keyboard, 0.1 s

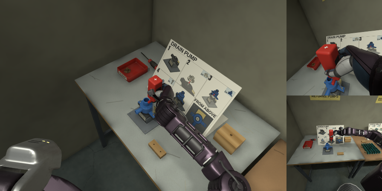R 46 630 553, -54 57 62, 73 -4 68, 37, tips 17 15 106, 17 65 106, 3 64 106, -11 63 102, -23 84 88. Base. Camera 891, 0 77 64, 100 0 0

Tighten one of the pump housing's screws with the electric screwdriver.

> x15
